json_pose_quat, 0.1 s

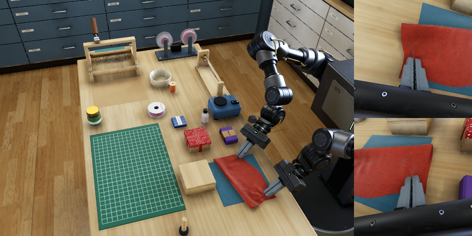R 606 54 837, 74 36 -56, 43 -90 0, 2. L 579 245 838, 68 1 -73, 2 -100 0, 2. Camera 1067 797 1816, -19 -71 -68, -97 26 0
{"right": {"position": [0.606, 0.054, 0.837], "rotation": [0.104, -0.863, -0.194, -0.455], "gripper": 0.002}, "left": {"position": [0.579, 0.245, 0.838], "rotation": [0.002, -0.930, -0.011, -0.368], "gripper": 0.002}}

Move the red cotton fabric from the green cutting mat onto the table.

{"right": {"position": [0.606, 0.055, 0.835], "rotation": [0.100, -0.867, -0.191, -0.450], "gripper": 0.022}, "left": {"position": [0.579, 0.246, 0.836], "gripper": 0.022}}
